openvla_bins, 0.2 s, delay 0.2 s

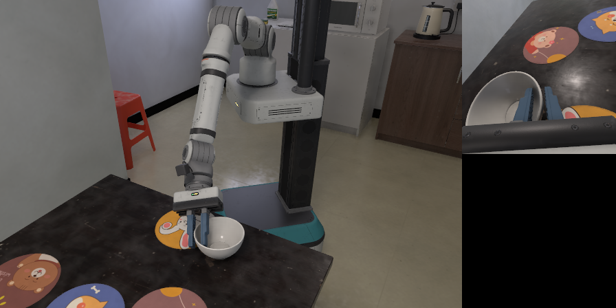R -75 198 819, 4 87 -49, -97 16 21, 18. Camera 1358, 0 -87 -49

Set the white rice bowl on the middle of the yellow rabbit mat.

127 120 125 128 129 128 1
